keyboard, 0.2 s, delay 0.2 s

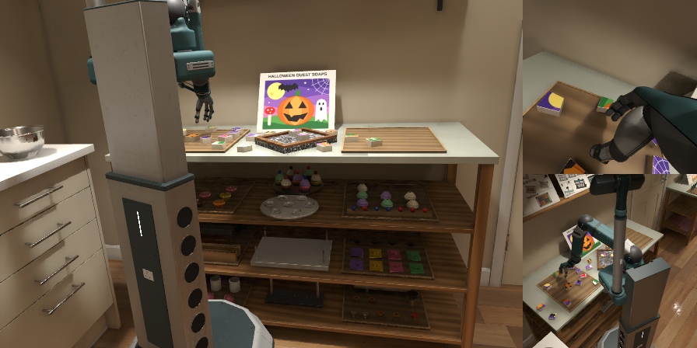R -291 311 1832, -31 95 8, 42 6 90, 57, tips 15 11 124, 21 83 126, 4 83 126. Base. Camera 402, -2 31 95, 100 6 0

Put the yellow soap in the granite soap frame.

> a22 f7 w16 q1 j2
